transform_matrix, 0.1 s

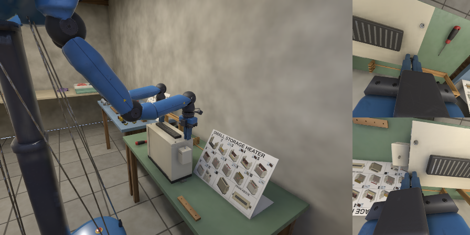R 592 -169 267, 0 0 -100, -30 95 0, 8. L 590 158 267, 0 0 -100, -10 100 0, 9. Base. Camera 51 -956 708, 48 81 -32, 86 -51 0
right matrix: -0.954 -0.299 -0.004 0.592 -0.299 0.954 0.002 -0.169 0.003 0.003 -1.000 0.267; gripper: 0.008
left matrix: -0.995 -0.099 0.000 0.590 -0.099 0.995 -0.001 0.158 0.000 -0.001 -1.000 0.267; gripper: 0.009
base: 0.000 0.000 0.000

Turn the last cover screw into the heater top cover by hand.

right matrix: -0.953 -0.302 -0.006 0.592 -0.302 0.953 0.001 -0.169 0.005 0.002 -1.000 0.268; gripper: 0.020
left matrix: -0.995 -0.100 0.000 0.590 -0.100 0.995 -0.001 0.157 0.000 -0.001 -1.000 0.268; gripper: 0.020
